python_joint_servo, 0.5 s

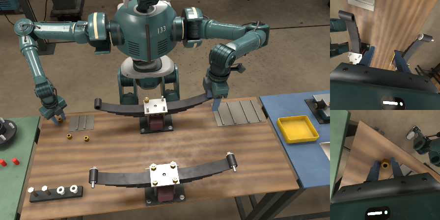R joints 75 103 -102 120 -101 65 -25, 262 -461 14, -1 0 -100, -71 70 1, 32. L joints 113 41 -91 88 -73 104 -40, 481 209 312, 0 0 -100, 100 1 0, 57. Torso joints 419. Base. Camera 1069 -47 1004, -63 9 -77, 12 99 1
right.servo_j([1.305, 1.791, -1.786, 2.101, -1.766, 1.138, -0.444])
right.gripper.move(0.032)
left.servo_j([1.975, 0.712, -1.595, 1.540, -1.268, 1.817, -0.696])
left.gripper.move(0.057)
torso.move(0.419)
base.move(0.000, 0.000, 0.000)

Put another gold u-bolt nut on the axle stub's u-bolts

right.servo_j([1.297, 1.787, -1.790, 2.101, -1.778, 1.123, -0.443])
left.servo_j([1.975, 0.710, -1.595, 1.538, -1.268, 1.818, -0.696])
